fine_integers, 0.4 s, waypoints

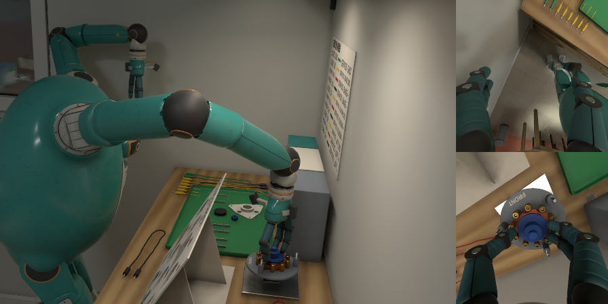R 454 -435 95, -1 1 -100, 80 60 0, 49, tips 0 -34 145, 12 32 147, -12 32 147. L 253 375 299, 0 0 -100, 0 -100 0, 126, tips 0 75 145, 12 -74 147, -12 -74 147. Base. Camera -51 -1385 691, 34 89 -31, 94 -34 7
45417,-43540,9463,-14037,-27963,-34,4881,0,-3375,14524,1151,3213,14658,-1152,3218,14661,25279,37540,29861,-31390,0,-32,12610,0,7514,14545,1152,-7402,14656,-1151,-7402,14656,0,0,0

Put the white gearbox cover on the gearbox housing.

45417,-43540,10263,-14038,-27964,-34,5178,0,-3525,14514,1152,3345,14646,-1152,3314,14652,25219,37465,29811,-31429,0,37,12610,0,7514,14545,1152,-7402,14657,-1151,-7402,14656,-4,-27,-3
